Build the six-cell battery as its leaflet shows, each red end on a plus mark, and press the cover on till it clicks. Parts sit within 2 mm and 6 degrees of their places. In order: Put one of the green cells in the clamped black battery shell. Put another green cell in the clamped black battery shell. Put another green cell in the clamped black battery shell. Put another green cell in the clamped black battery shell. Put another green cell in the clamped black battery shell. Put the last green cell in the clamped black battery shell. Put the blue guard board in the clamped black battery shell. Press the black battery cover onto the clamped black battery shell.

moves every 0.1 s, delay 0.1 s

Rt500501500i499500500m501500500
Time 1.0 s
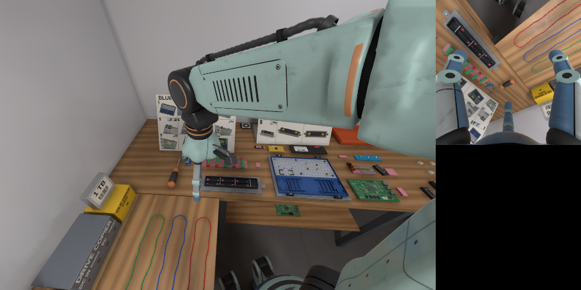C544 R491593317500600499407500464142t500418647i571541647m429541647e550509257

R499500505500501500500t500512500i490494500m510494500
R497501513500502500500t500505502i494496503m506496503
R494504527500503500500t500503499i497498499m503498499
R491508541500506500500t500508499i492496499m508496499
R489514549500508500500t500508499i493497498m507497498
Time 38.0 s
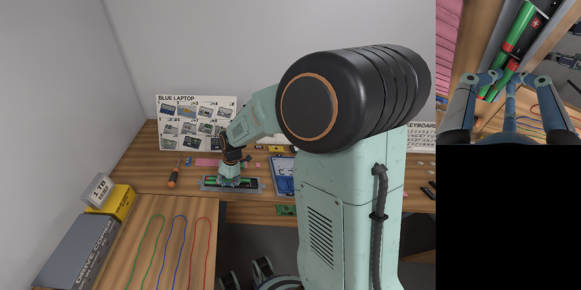C544 R512649343498600500493500400011t500481646i507509642m494509642e535521289

Rt500509495i497495497m502495497
Rt500499499i508501502m492501502
Rt500492500i516505504m484506504
Rt500491501i517506505m483506505
Rt500491502i512504503m487504503
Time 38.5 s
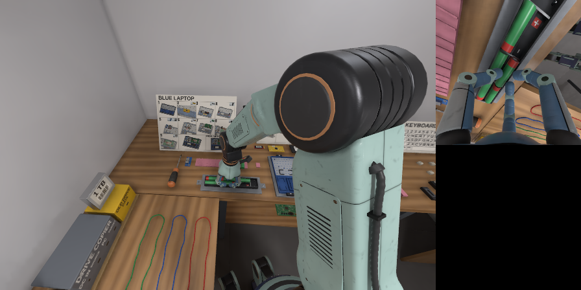C544 R512649343498600500493500400025t500479645i517511645m484512645e535521289

Rt500491502i505501501m494501501
Rt500491502
Rt500490503
Rt500490503
Rt500490503
Rt500489503
hold
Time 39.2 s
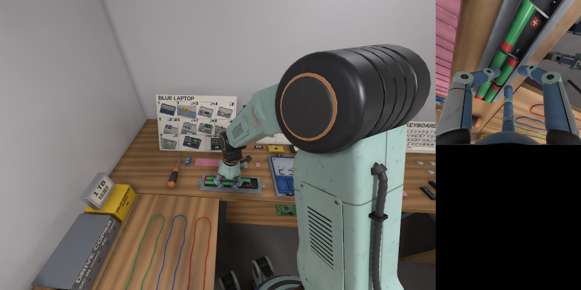C544 R512649343498600500493500400038t500475645i524514647m476514646e535521289

R500501502t500489504
R502497503500503500500
R503491505500509500500t500503500
R508487512500521500500t500507498
R512488521500532500500t500507498
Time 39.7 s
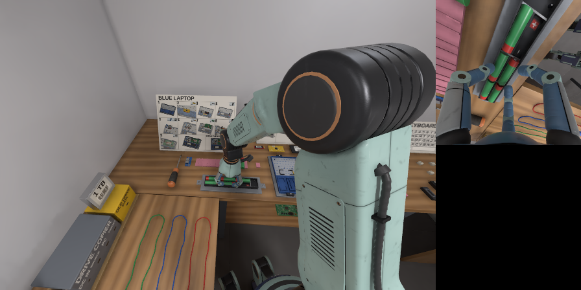C544 R513647344498600501487500401045t500465649i524514647m476514646e535520288

R516492528499538500500
R517496531499539499500
R518500532500540499500
R519502533500541500500
R519504532500540500500
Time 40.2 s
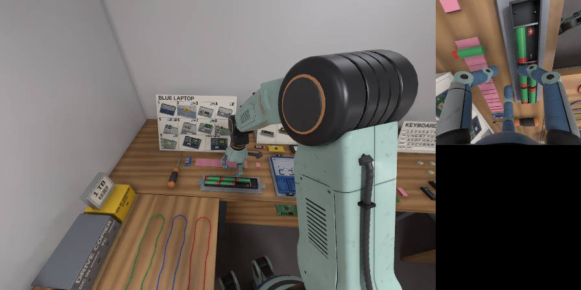C544 R521643359499600501426500433040t500472647i524514647m475514646e537524294

R518506530500539499500
R515508526500536500500
R512509521500531500500
R508508513500521500500
R504507506500511500500
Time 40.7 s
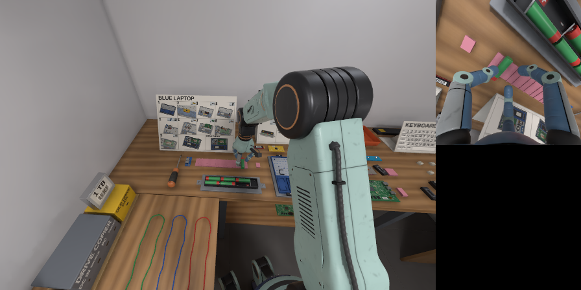C544 R530647374500600500400500496040t500472647i524514647m475514646e540531305

R501504502501504500500
hold
hold
hold
hold
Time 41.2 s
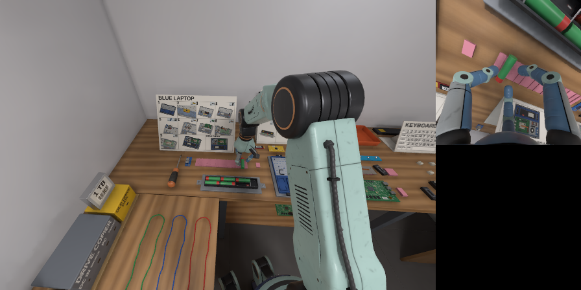C544 R531649376500600500400500506040t500472647i524514647m475514646e540533307

R500503500
R500507500
R500510500500499500500
R501510500
R501508500
R500505500
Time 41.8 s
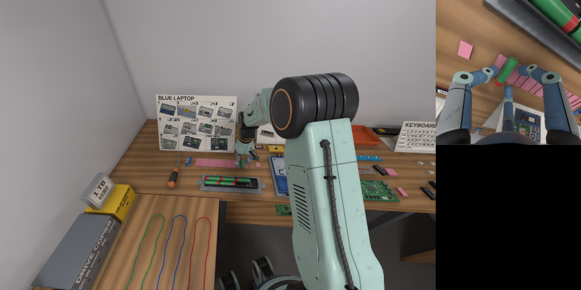C544 R531652376500600500400500506040t500472647i524514647m475514646e540534309

hold
R500501500
Rt500507500i495497500m505497500
Rt500513500i489494500m510494500
Rm510494500
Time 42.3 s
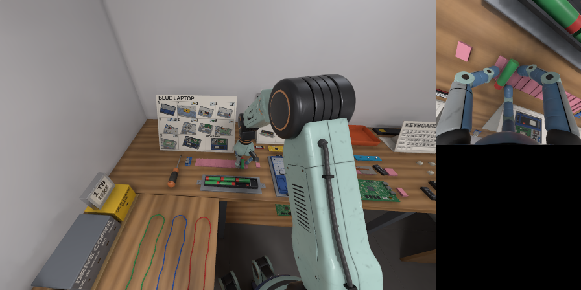C544 R531654376500600500400500505034t500476647i522512647m478513647e540535309

Rt500503498i496498498m503498498
Rt500507495i492495494m507495495
Rt500513492i486491490m513491491
Rt500515492i485490490m516490490
Rt500515493i488490492m513491492
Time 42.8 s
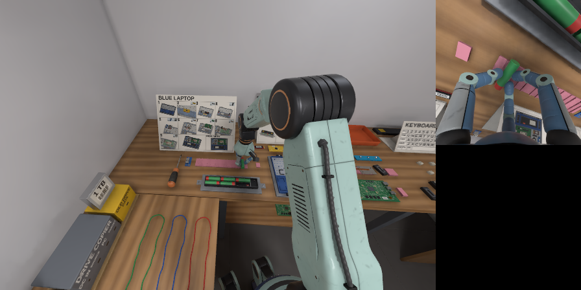C544 R531654376500600500400500505014t500481646i509509642m490508642e540535309

Rt500515493i492491494m509491494
hold
hold
R500493498500503500500
R499486496500508500500
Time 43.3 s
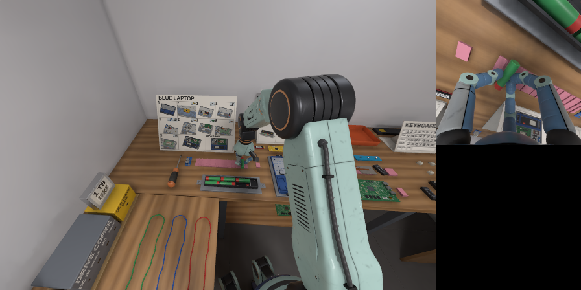C544 R531654376500600500400500506011t500481645i506509641m493509642e540535309

R499482488500520500500
R499483480499532500500
R499485475499538500500
R498489472500540500500
R498493470500541500500
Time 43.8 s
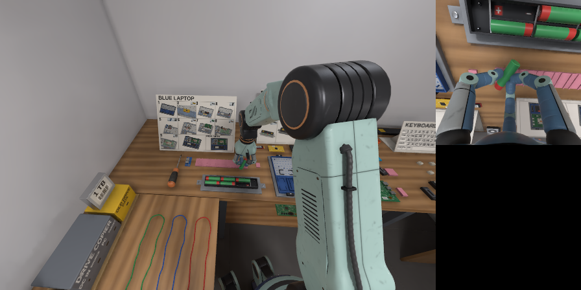C544 R531645366500600500416500555011t500482645i506509641m493509642e540528301

R498496470500541501500
R498499470499541501500
R498501471499540500500
R499504476499537500500
R499505481499532500500
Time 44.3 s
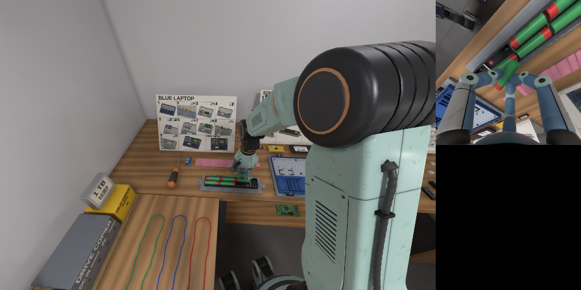C544 R530644350501600500478500598011t500482645i506509641m493509642e540520290

R499506488500521500500
R499506494500511500500
R500503498500505501500
hold
hold
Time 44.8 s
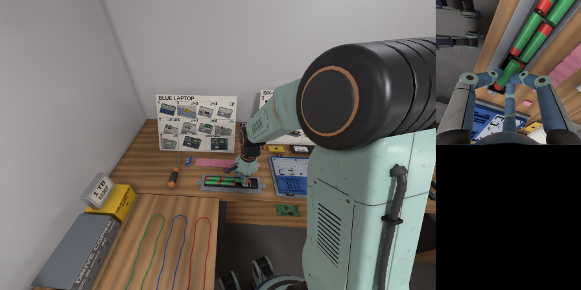C544 R529647346500600500506500600011t500482645i506509641m493509642e540519288

hold
hold
R500501499500499499500
R500503497500499498500
R499505497499499498500
R499505499
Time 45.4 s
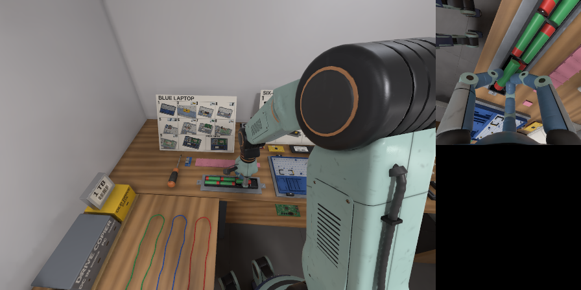C544 R529647345502600500505500600011t500482645i506509641m493509642e540519288

R500504500500500499500
R500503499t500514494i493492495m507492495
R500502499t500509496i498495498m502495498
Rt500499500i509501503m492501503
Rt500491501i516506505m484506505
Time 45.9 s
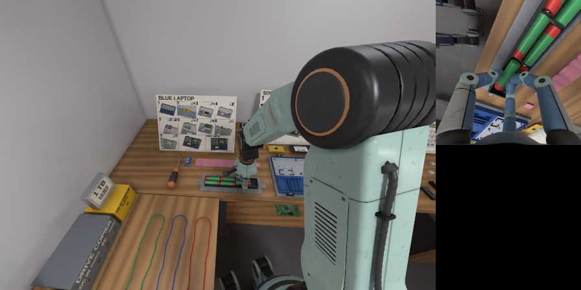C544 R529649344503600500505500600012t500482645i506510642m493509642e539520289

Rt500490501i517506505m483506504
Rt500492501i512504503m488504502
Ri510503503m491503502
Ri509503502m493502502
Ri509503502
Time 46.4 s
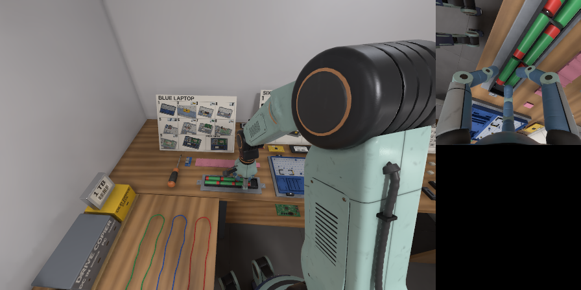C544 R529649344503600500505500600036t500472647i521512645m477513646e539520289

Rt500501500i508504502
R500502501i507504502
Ri506505502m496503501
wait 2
Ri505506503m498503502
hold
R500501501
R499494501m499503501
